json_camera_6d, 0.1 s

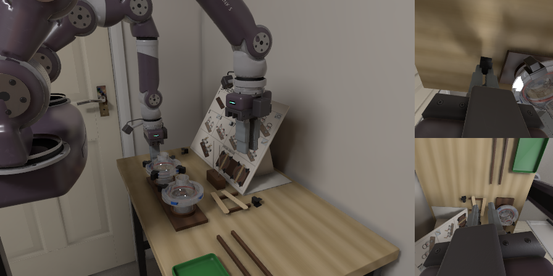R 90 17 663, 1 94 35, -78 23 -58, 20. L -184 77 1036, 1 94 35, 39 32 -86, 11. Base. Camera 483, -1 -94 -35
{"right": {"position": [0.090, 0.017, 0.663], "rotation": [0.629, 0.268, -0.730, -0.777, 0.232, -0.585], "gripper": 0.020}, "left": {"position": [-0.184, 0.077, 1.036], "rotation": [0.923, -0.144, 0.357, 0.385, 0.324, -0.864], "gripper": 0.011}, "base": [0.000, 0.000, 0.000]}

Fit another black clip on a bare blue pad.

{"right": {"position": [0.090, 0.017, 0.663], "rotation": [0.629, 0.268, -0.730, -0.777, 0.233, -0.585], "gripper": 0.020}, "left": {"position": [-0.185, 0.034, 1.019], "rotation": [0.890, -0.168, 0.424, 0.456, 0.312, -0.833], "gripper": 0.000}, "base": [0.000, 0.000, 0.000]}
